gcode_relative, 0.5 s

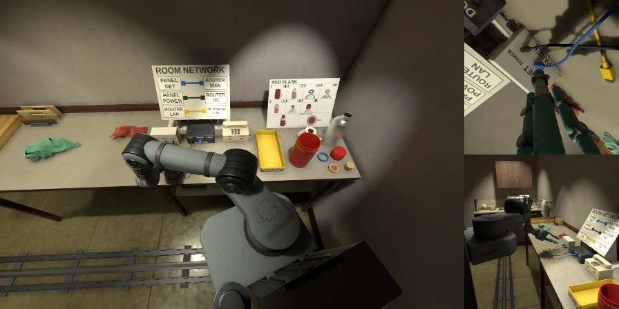R 684 284 89, 85 -18 -49, -48 10 -87, 34. Base. Camera 5 141 897, 50 -21 -84, -39 -92 0

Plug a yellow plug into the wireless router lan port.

G91 G1 X-14.2 Y-2.1 Z-3.3 A0.1 B0.2 C19.7 S34.0
